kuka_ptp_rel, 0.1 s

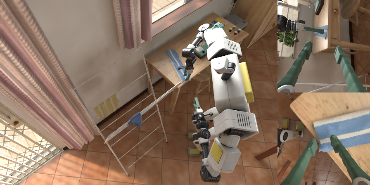R joints 51 74 -52 141 -84 -31 129, 264 -404 805, 0 0 -100, 34 -94 0, 36. L joints 41 39 -85 131 -2 -19 -69, 200 -85 882, 10 -96 -27, -12 26 -96, 61. Torso joints 439. Camera 554 772 2408, 8 -51 -85, -99 -10 -4

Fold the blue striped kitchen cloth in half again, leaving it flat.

R: PTP_REL {A1 -0.90, A2 -0.61, A3 -0.65, A4 -0.52, A5 0.31, A6 -2.49, A7 -0.21}
